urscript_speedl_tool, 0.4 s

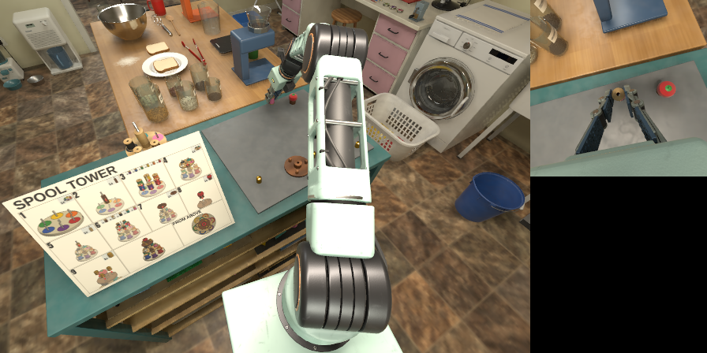R 29 616 845, -26 86 43, 85 -1 52, 25. Base. Head -18 54. Camera 696, 0 81 58, 100 0 0

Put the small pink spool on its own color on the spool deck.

speedl(in_tool([0.003, -0.003, -0.002, 0.00, 0.00, 0.00]), a=5)
rq_move(223)
set_base([0.000, 0.000, 0.000])
set_head([0.00, 0.00])
